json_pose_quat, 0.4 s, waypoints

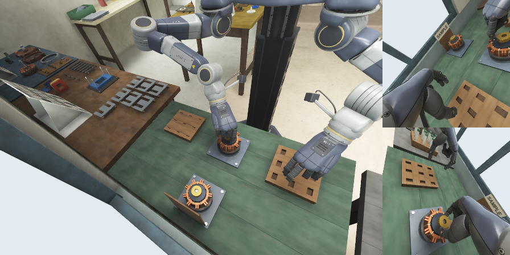R 425 1 899, 0 0 -100, 67 74 0, 16, tips 15 25 124, 15 69 125, 7 45 63, -10 43 56, -22 41 51. L 463 242 922, 0 0 -100, -91 43 0, 64, tips 15 -7 124, 23 -86 125, 6 -86 125, -10 -40 66, -21 -39 60. Base. Camera 780 165 1441, -46 -45 -77, -53 83 -17
{"right": {"position": [0.425, 0.001, 0.899], "rotation": [0.000, -0.358, -0.934, 0.001], "gripper": 0.016, "thumb": [0.015, 0.025, 0.124], "index": [0.015, 0.069, 0.125], "middle": [0.007, 0.045, 0.063], "ring": [-0.010, 0.043, 0.056], "little": [-0.022, 0.041, 0.051]}, "left": {"position": [0.463, 0.242, 0.922], "rotation": [0.002, 0.536, -0.844, -0.001], "gripper": 0.064, "thumb": [0.015, -0.007, 0.124], "index": [0.023, -0.086, 0.125], "middle": [0.006, -0.086, 0.125], "ring": [-0.010, -0.040, 0.066], "little": [-0.021, -0.039, 0.060]}, "base": [0.000, 0.000, 0.000]}

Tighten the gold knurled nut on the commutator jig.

{"right": {"gripper": 0.018, "thumb": [-0.001, 0.026, 0.124], "index": [0.030, 0.068, 0.125], "middle": [0.007, 0.045, 0.066], "ring": [-0.009, 0.042, 0.059], "little": [-0.021, 0.040, 0.054]}, "left": {"position": [0.464, 0.242, 0.922], "thumb": [0.015, -0.008, 0.124], "index": [0.023, -0.087, 0.125], "middle": [0.006, -0.087, 0.125], "ring": [-0.010, -0.040, 0.065]}}
